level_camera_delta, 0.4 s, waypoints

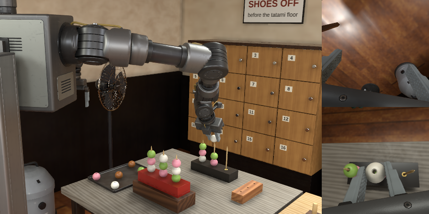R 238 485 1506, 32 80 51, 85 0 -52, 30. L -410 381 1692, 0 100 0, -99 0 15, 110. Camera 658, 0 23 97, 100 -1 0

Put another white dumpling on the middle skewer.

R505513507500500500491 L500500500500500500500
